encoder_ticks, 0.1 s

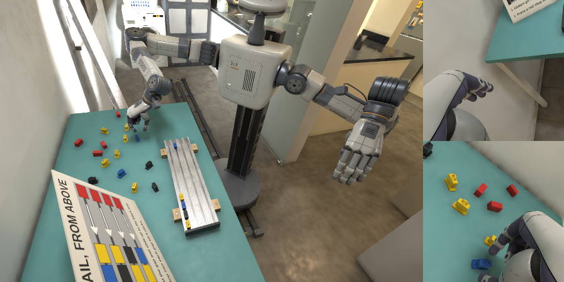R joints 103 54 -112 121 -124 91 -66, 512 -277 77, 0 0 -100, 71 -70 0, 14, tips 15 27 124, 15 68 125, 7 43 74, -10 40 66, -21 39 60. L joints -8 74 47 120 80 -96 18, 407 463 241, 0 0 -100, -100 0 0, 96, tips 15 12 123, 21 -106 124, 4 -106 125, -13 -107 122, -28 -104 102. Torso joints 656. Base. Camera 973 347 663, -66 -37 -66, -54 84 7
3218,2665,778,3426,642,3080,1294,14,15,27,124,15,68,125,7,43,74,-10,40,66,-21,39,60,1954,2891,2579,3409,2963,959,2249,96,15,12,123,21,-106,124,4,-106,125,-13,-107,122,-28,-104,102,656,0,0,2048

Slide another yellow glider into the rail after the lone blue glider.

3223,2741,769,3385,618,3031,1206,13,15,26,124,15,68,125,7,43,74,-10,40,66,-21,39,60,1954,2892,2579,3408,2963,959,2249,96,15,12,123,21,-106,124,4,-106,125,-13,-107,122,-28,-104,102,656,0,0,2048
